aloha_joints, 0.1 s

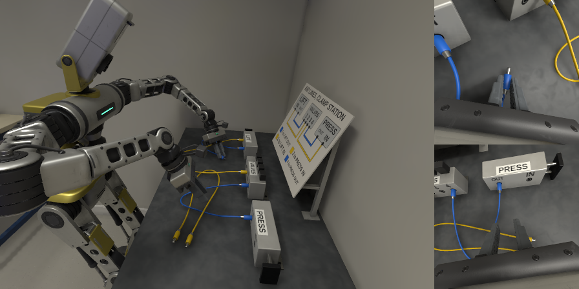R joints 107 57 -108 123 -114 64 64, 479 -197 146, 55 9 -83, 16 -99 0, 28. L joints 90 65 -112 100 -86 34 -12, 508 261 21, 41 -39 -82, -68 -73 1, 14. Torso joints 405. Base. Camera 547 -722 581, -6 89 -45, 99 9 5
[1.566, 1.128, -1.950, 1.741, -1.509, 0.599, -0.209, 0.12, 1.875, 1.003, -1.885, 2.148, -1.993, 1.123, 1.110, 0.25, 0.405, 0.000, 0.000, 0.000]

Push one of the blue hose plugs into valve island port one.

[1.621, 1.141, -1.947, 1.797, -1.599, 0.643, -0.035, 0.00, 1.875, 1.003, -1.885, 2.148, -1.993, 1.122, 1.110, 0.25, 0.405, 0.000, 0.000, 0.000]
